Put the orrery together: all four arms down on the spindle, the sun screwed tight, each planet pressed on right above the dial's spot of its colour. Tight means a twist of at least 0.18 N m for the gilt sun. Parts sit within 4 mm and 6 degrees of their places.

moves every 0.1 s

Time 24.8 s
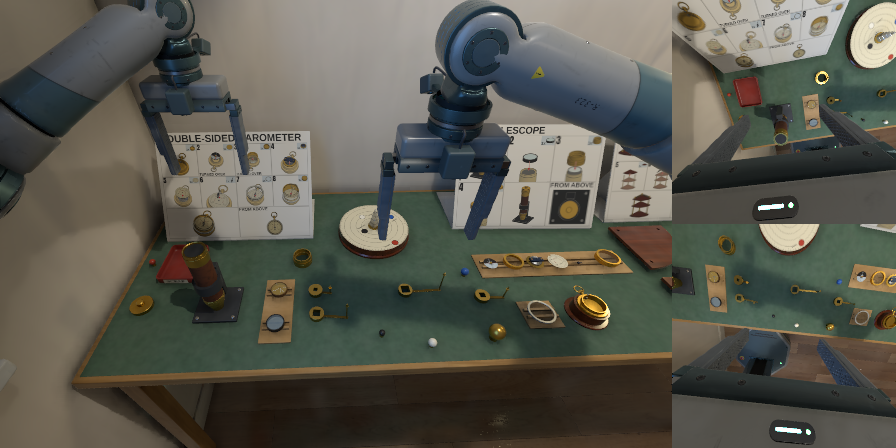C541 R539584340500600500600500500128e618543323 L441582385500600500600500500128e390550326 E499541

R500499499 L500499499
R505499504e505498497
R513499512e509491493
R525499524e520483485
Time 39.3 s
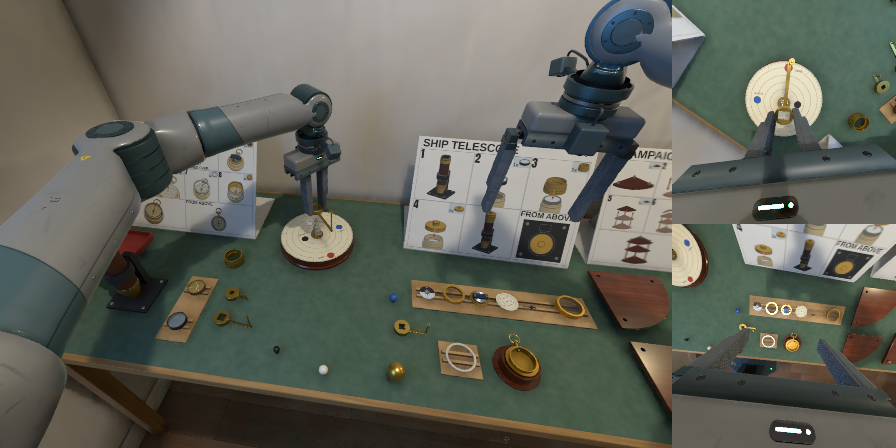C542 R584584349500600500598500482128e642535290 L490628405500600500425500434033e426558349 E510542

L499509500
L499507499
hold
hold
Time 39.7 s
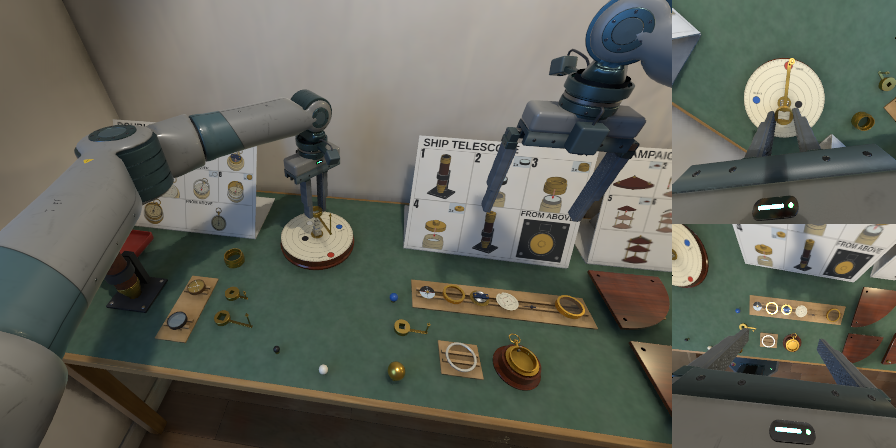C542 R584584349500600500598500482128e642535290 L490630406500600500424500435033e426560349 E510542

hold
hold
L499506497
L499514497
L499524497
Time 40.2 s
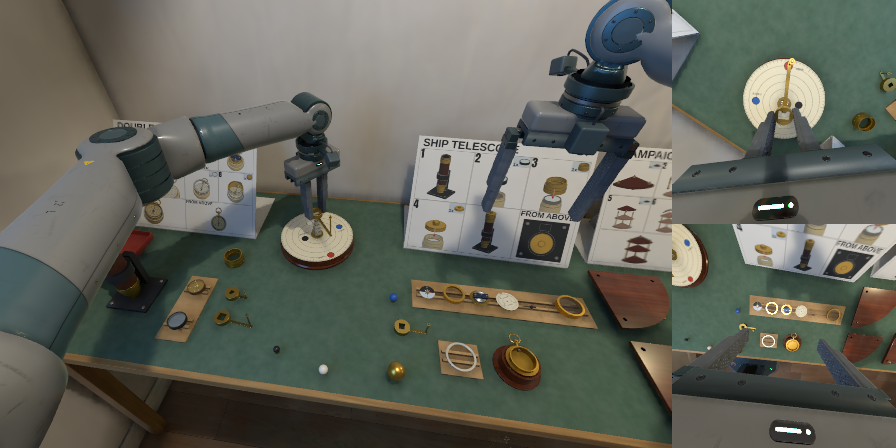C542 R584584349500600500598500482128e642535290 L490631406500600501424500434033e426561349 E510542

L500529498
L500530498
L500527499
L499522499
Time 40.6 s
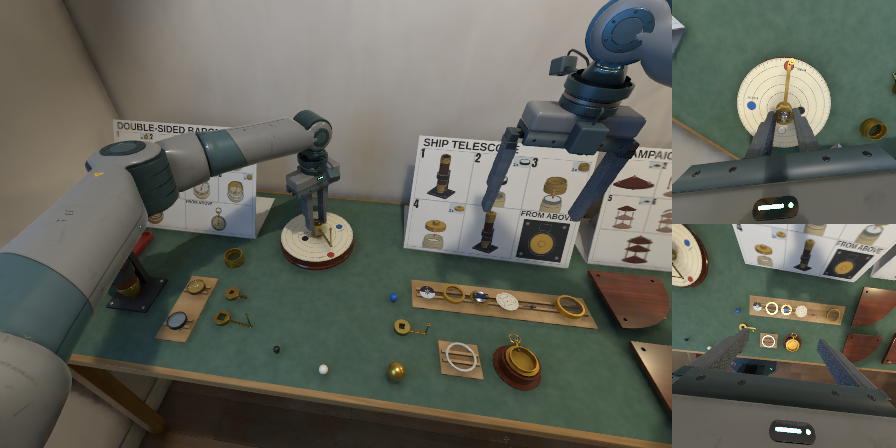C542 R584584349500600500598500482128e642535290 L490642405500600500424500434033e426566348 E510542

L499517499
L499513499
L500511499
hold
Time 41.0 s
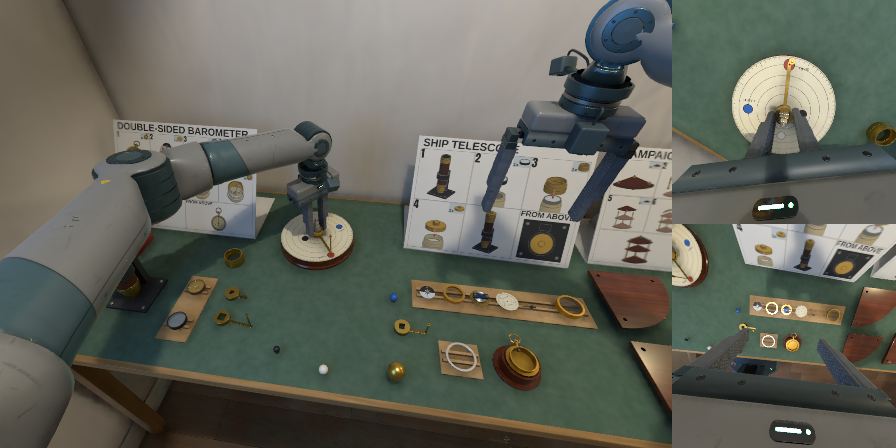C542 R584584349500600500598500482128e642535290 L490647405500600501424500434033e427569348 E510542

hold
hold
L500500498500501500515
L500500498500501500512
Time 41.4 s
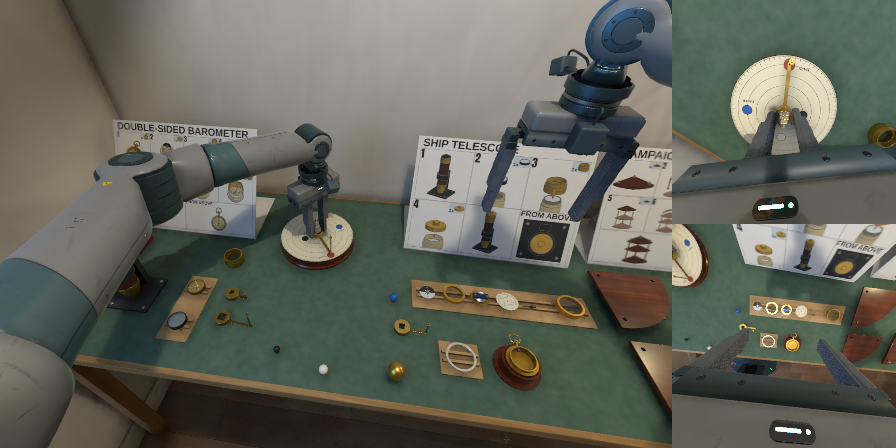C542 R584584349500600500598500482128e642535290 L490648405500600501424500435033e427570348 E510542

hold
L499499499
L499497499
L499489499
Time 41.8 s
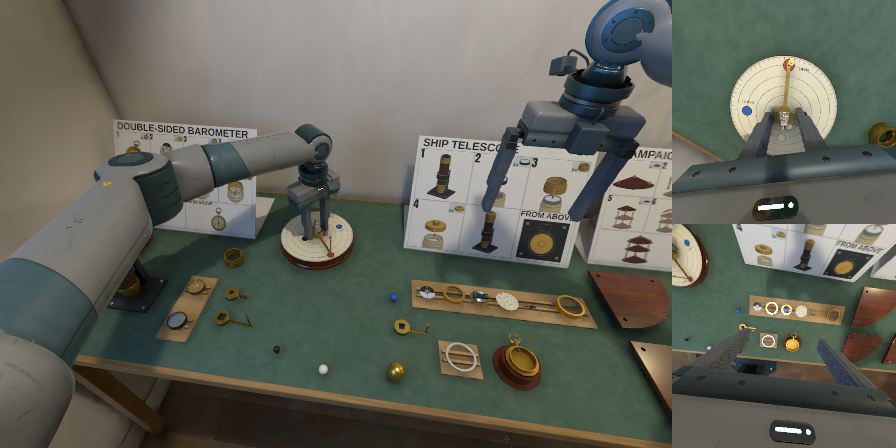C542 R584584349500600500598500482128e642535290 L490648405500600500424500435045e427570348 E510542

L499478499
L499463499e499480502
L499452499e498473502
L497445496499499500500
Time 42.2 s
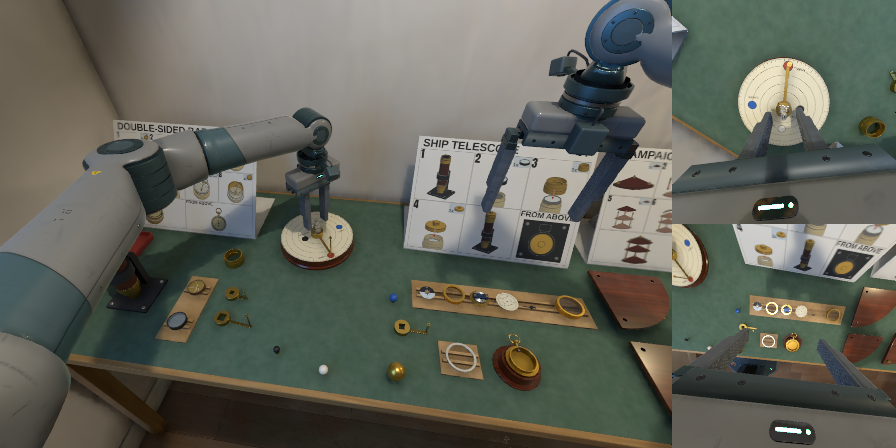C542 R584584349500600500598500482128e642535290 L490637405500600501424500435045e426565348 E510542

L492444491499497500505
L483451479499494500500
L472462467500491500497
L463475456500488500500
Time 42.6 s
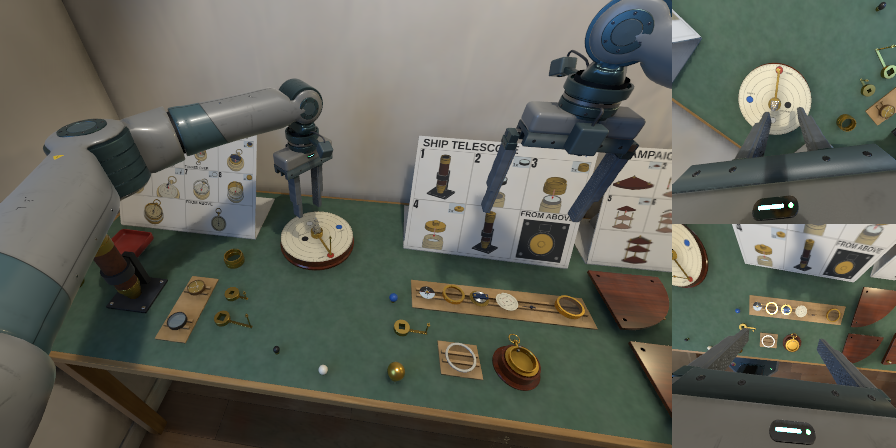C542 R584584349500600500598500482128e642535290 L485622399500600501428500430047e418557347 E510542

Re498500502 L457484450500487500500e441493481
L455491446499486500500e442496478
L454495445499485500500e443499475
L455499444498485500500e444501472
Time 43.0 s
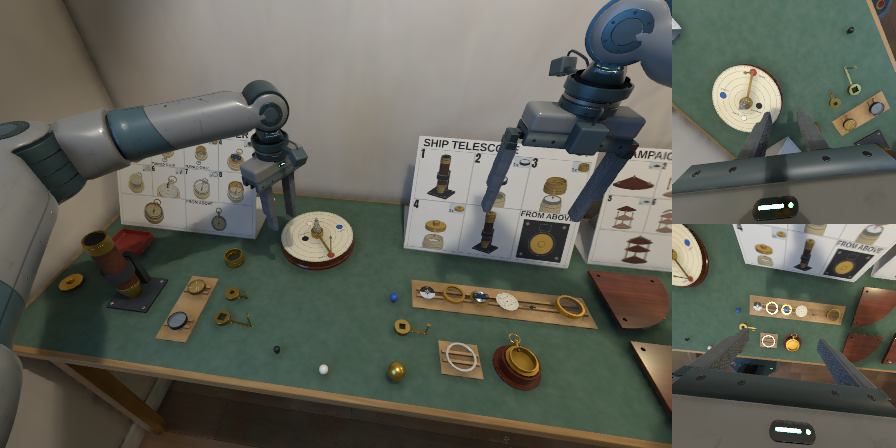C542 R584584349500600500598500482128e642535290 L471619383500600501440501420047e399555341 E510542

L455502444499485500500
L455504443499485500500
L455506443499485500500
L456508443498485500500
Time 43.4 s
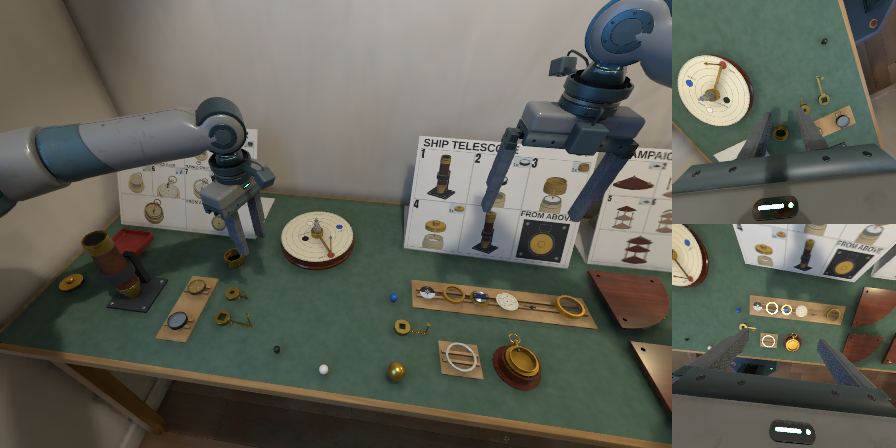C542 R584584349500600500598500482128e642535290 L456620365500600502454501411047e381555330 E510542

L456511445498485500500
L459517448498486500500
L462524453499487500500
L470533463499490500500e471511468
